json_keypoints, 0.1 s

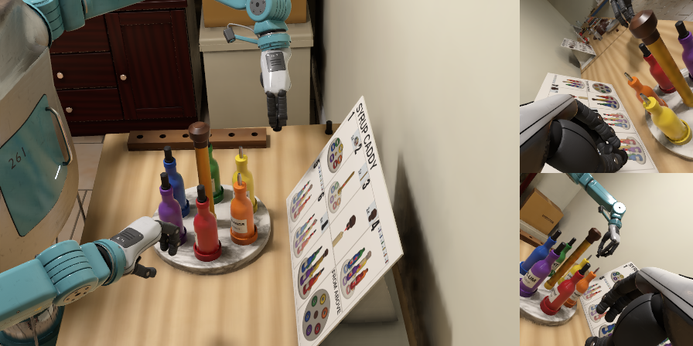R 422 -148 193, 15 38 -91, 38 83 41, 30, tips 15 24 124, 24 69 125, 6 69 125. L 531 257 203, 5 -2 -100, -36 93 -4, 5, tips 15 -36 123, 24 -56 125, 6 -55 125. Base. Camera 789 -874 1026, -20 74 -64, 97 23 -4
{"right": {"points": [403.3, -193.0, 302.2, 412.5, -168.8, 182.4, 431.3, -127.1, 202.7], "thumb": [15.2, 24.0, 124.2], "index": [23.7, 69.1, 125.1], "middle": [6.0, 69.1, 125.2]}, "left": {"points": [524.9, 259.4, 322.5, 526.8, 268.2, 202.2, 535.8, 245.2, 203.2], "thumb": [15.4, -36.3, 123.4], "index": [24.0, -56.4, 125.5], "middle": [6.2, -55.4, 124.6]}, "base": [0.0, 0.0, 0.000]}

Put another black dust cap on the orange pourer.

{"right": {"points": [403.6, -192.8, 302.2, 412.8, -168.6, 182.4, 431.6, -126.9, 202.7], "thumb": [15.4, 24.0, 124.1], "index": [23.7, 68.6, 125.3], "middle": [6.0, 68.5, 125.3]}, "left": {"points": [511.0, 226.9, 345.9, 514.7, 233.0, 225.7, 519.2, 213.5, 226.5], "thumb": [16.1, -45.7, 120.8], "index": [22.5, -50.9, 123.5], "middle": [6.0, -51.3, 122.4]}, "base": [0.1, 0.0, 0.000]}
